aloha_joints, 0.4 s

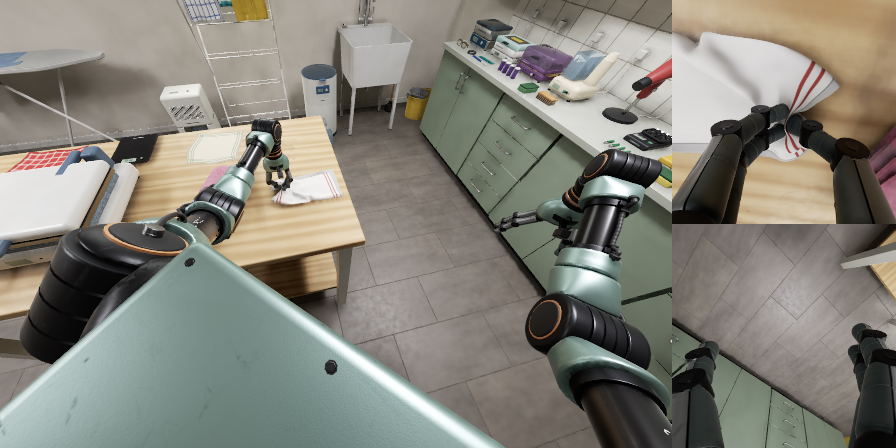R joints 54 0 57 0 -111 -90, 657 -237 162, 0 0 -100, 0 100 0, 126, tips 0 -75 146, 12 74 147, -12 74 147. L joints 33 37 58 30 -96 -59, 534 545 50, 0 0 -100, -77 64 0, 0, tips 0 13 146, 12 -3 146, -12 -4 147. Torso joints 810. Camera 117 39 681, 49 30 -82, 53 -85 0
[0.577, 0.640, 1.006, 0.531, -1.672, -1.021, 0.00, 0.000, 0.013, 0.146, 0.012, -0.003, 0.146, -0.012, -0.004, 0.147, 0.943, -0.001, 0.988, -0.002, -1.929, -1.571, 1.00, 0.000, -0.075, 0.146, 0.012, 0.074, 0.147, -0.012, 0.074, 0.147, 0.810]

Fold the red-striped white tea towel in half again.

[0.579, 0.638, 1.022, 0.533, -1.678, -1.013, 0.00, 0.000, 0.000, 0.140, 0.012, 0.004, 0.143, -0.012, 0.005, 0.143, 0.943, 0.000, 0.987, -0.001, -1.929, -1.571, 1.00, 0.000, -0.075, 0.146, 0.012, 0.074, 0.147, -0.012, 0.074, 0.147, 0.810]
